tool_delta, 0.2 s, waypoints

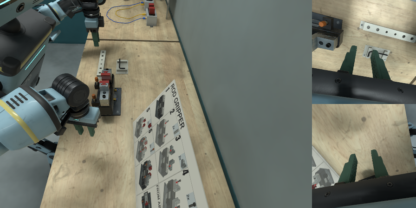R -197 568 344, -1 100 0, -99 -1 12, 30. L -238 476 779, 1 100 0, -12 0 99, 30. Base. Camera 694, 7 75 65, 100 -9 0

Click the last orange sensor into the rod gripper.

done
